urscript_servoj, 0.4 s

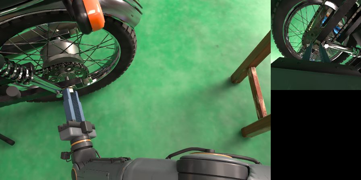R joints -77 78 67 69 -76 -148, 614 737 304, 98 21 0, -9 41 91, 30. Torso joints 95. Camera 314 511 988, 39 -1 -92, -10 -99 -4
servoj([-1.3477, 1.3609, 1.1628, 1.2063, -1.3256, -2.5780])
rq_move(195)
set_torso([0.095])

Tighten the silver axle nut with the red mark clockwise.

servoj([-1.3445, 1.3615, 1.1614, 1.2024, -1.3225, -2.5783])
rq_move(255)
